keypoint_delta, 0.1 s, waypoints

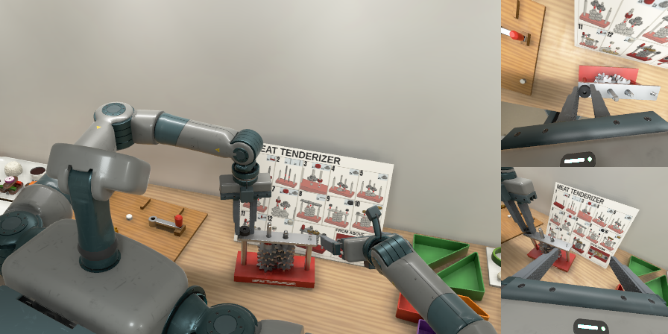R 270 942 1074, -14 54 83, 99 0 17, 128. L 9 1017 1191, 1 100 0, 99 -1 11, 27. Base. Camera 1169, 1 57 82, 100 -2 0

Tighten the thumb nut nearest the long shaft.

R499500500501499500501499500 L500502499487500472509499527 B500500500
